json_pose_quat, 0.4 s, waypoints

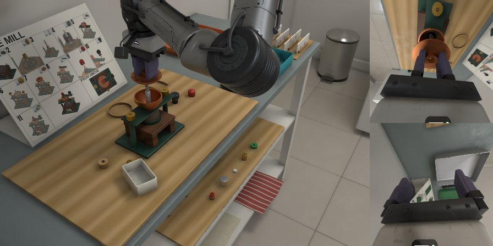R 583 -214 1226, 0 0 -100, 0 100 0, 94. L 186 6 1075, 0 0 -100, -4 -100 0, 27. Base. Camera 829 525 1526, -68 -42 -60, -53 85 0
{"right": {"position": [0.583, -0.214, 1.226], "rotation": [0.000, 0.000, 1.000, 0.000], "gripper": 0.094}, "left": {"position": [0.186, 0.006, 1.075], "rotation": [0.001, 1.000, -0.022, -0.001], "gripper": 0.027}, "base": [0.000, 0.000, 0.000]}

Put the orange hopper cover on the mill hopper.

{"left": {"position": [0.186, 0.006, 1.064], "gripper": 0.017}}
